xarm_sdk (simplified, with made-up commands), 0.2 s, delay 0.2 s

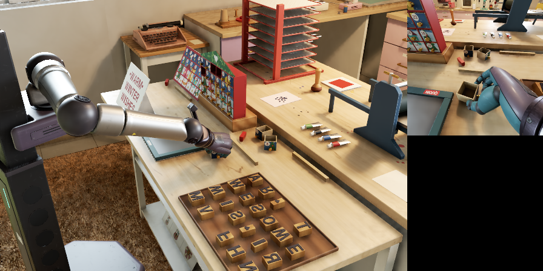R 468 -345 32, 29 49 -82, 86 -50 0, 24, tips 15 19 124, 15 73 125, 6 43 66, -10 40 58, -21 40 53. Base. Camera -396 -1256 788, 58 66 -49, 74 -67 -3
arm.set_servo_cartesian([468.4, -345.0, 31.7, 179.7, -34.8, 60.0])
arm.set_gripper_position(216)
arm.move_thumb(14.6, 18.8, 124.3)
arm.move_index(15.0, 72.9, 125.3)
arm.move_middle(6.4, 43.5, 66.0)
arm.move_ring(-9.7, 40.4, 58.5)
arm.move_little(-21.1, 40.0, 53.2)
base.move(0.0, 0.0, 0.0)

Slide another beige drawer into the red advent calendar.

arm.set_servo_cartesian([469.8, -339.2, 73.2, 180.8, -34.0, 58.3])
arm.set_gripper_position(87)
arm.move_thumb(15.2, 30.4, 122.4)
arm.move_index(16.3, 61.1, 123.3)
arm.move_middle(6.4, 44.5, 63.0)
arm.move_ring(-9.8, 41.2, 57.1)
arm.move_little(-20.9, 40.6, 52.4)
base.move(0.0, -0.1, 0.0)
